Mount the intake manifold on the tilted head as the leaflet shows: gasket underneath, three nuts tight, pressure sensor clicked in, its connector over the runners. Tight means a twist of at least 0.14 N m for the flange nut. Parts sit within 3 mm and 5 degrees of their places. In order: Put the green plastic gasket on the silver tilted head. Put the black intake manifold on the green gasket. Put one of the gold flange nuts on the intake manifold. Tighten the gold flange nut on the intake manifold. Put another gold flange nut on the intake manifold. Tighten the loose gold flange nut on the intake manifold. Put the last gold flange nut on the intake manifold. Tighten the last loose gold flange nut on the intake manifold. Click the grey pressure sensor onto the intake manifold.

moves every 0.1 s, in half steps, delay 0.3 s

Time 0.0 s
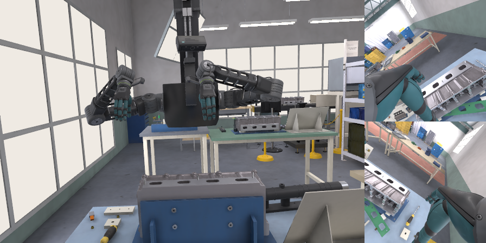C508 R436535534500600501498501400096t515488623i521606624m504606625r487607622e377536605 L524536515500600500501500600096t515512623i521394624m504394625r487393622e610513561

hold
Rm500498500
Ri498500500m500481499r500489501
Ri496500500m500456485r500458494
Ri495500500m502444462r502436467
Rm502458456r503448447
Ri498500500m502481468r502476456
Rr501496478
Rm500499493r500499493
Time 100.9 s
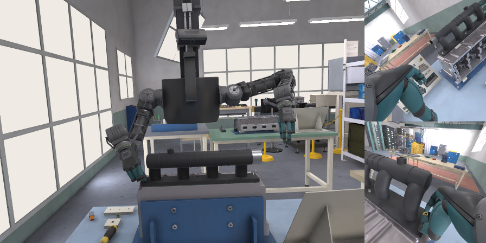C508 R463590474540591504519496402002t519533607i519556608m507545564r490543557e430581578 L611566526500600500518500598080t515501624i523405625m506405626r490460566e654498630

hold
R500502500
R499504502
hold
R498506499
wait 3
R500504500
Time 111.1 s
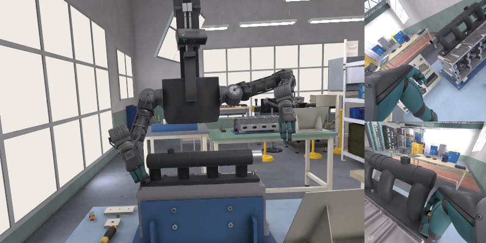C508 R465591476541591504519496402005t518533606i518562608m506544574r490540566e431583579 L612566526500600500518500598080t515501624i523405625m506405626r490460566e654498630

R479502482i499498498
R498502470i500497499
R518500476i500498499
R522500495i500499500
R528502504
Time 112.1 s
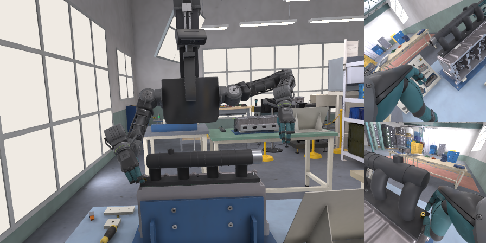C508 R462590473540591505518497402006t512532605i518562607m506544574r490540566e431581577 L611566526500600500518500598080t515501624i523405625m506405626r490460566e654498630

R471502498
R470504495t499500500i500499500
R481504485t498500500
R499502471
R517500477t498500500
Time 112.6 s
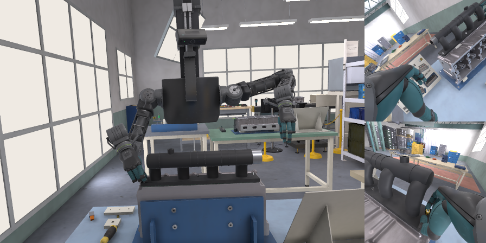C508 R462590476541591504519496402007t520532607i518563608m506544574r490540566e429583580 L612566526500600500518500598080t515501624i523405625m506405626r490460566e654498630

R523500493
R528502504
R535504505
R530504519t505500501
R520506532t507500501
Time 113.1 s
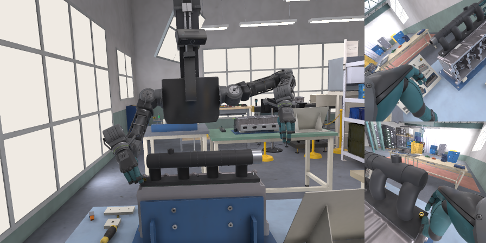C508 R461590472541591505519497402006t515532606i518562608m506544574r490540566e430580577 L611566526500600500518500598080t515501624i523405625m506405626r490460566e654498630

R492506523
R474504507
R471502498
R472504496t499499501
R481504485t498500500
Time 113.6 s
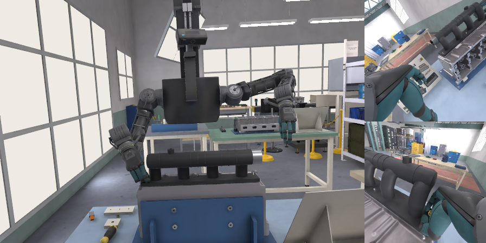C508 R464591477541591505519496402005t520533606i518562608m506544574r490540566e430583580 L612566526500600500518500598080t515501624i523405625m506405626r490460566e654498630

R498502470
R515500476
R525500495t499499500
R529504507
R533504507
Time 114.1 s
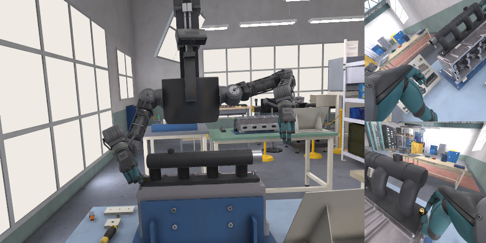C508 R460591473541591505519497402006t518532606i518562607m506544574r490540566e429580578 L611566526500600500518500598080t515501624i523405625m506405626r490460566e654498630

R529504521t505499502
R521506535
R503508525t507499502
R477504507t502499502
R469504497
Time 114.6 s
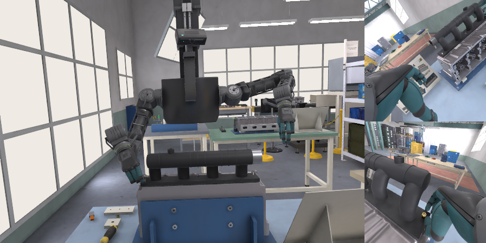C508 R463590474541591504519496402005t513532605i518562608m506544574r490540566e430581578 L611566526500600500518500598080t515501624i523405625m506405626r490460566e654498630

R470504495
R482504484
R497502472t498499501
R514502478t497498501
R522502495t497499501
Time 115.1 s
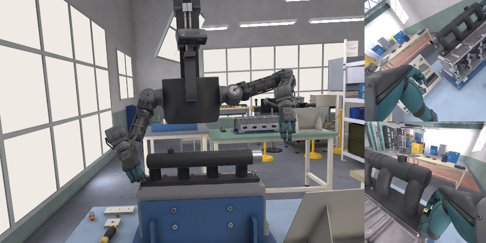C508 R461591476541591505519496402006t520532606i518563608m506544574r490540566e428582580 L612566526500600500518500598080t515501624i523405625m506405626r490460566e654498630

R528506504t498501500
R533506504
R528508520t502500501e512518515
R517510532t504500502
R495508523t504500501
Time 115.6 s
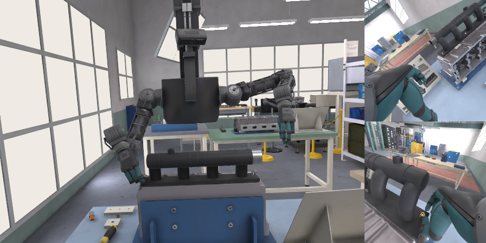C508 R461590473541591505519497402007t515531606i518562608m506544574r490540566e430580577 L611566526500600500518500598080t515501624i523405625m506405626r490460566e654498630

R474506507
R469504500
R471506498t499498501
R480504494
R491504487t498499501
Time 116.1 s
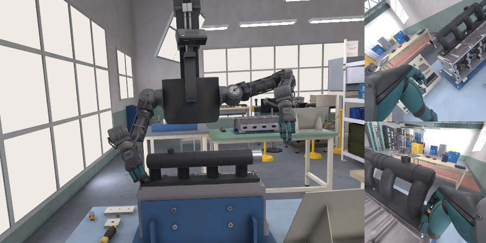C508 R463591476541591504519496402006t519533606i518563608m506544574r490540566e430583580 L612566526500600500518500598080t515501624i523405625m506405626r490460566e654498630

R500504488i500498499
R502502494t498499501i500499500
hold
Ri500500501
Rt499500501
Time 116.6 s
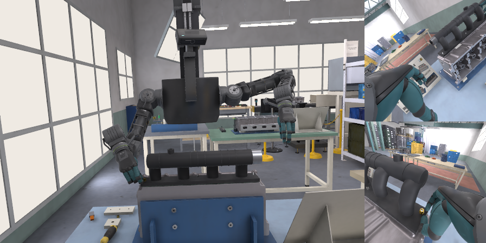C508 R460591474541591505519497402007t518531607i518562608m506544574r490540566e429581578 L611566526500600500518500598080t515501624i523405625m506405626r490460566e654498630

hold
R501504498
R501504491i499500499
R505504484
R514504490
R523504501t500501500
R529504507
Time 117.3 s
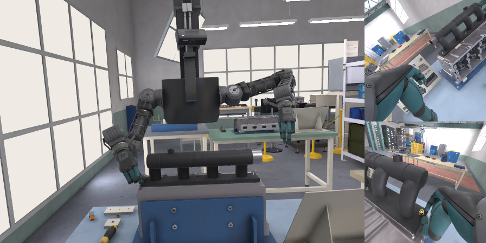C508 R460591473541591505519497402007t517531607i518562608m506544574r490540566e429581578 L611566526500600500518500598080t515501624i523405625m506405626r490460566e654498630

R535504508t503501501
R529506521t506500502
R520508536t507500502
R504510527t509500502
R480506506t505498501
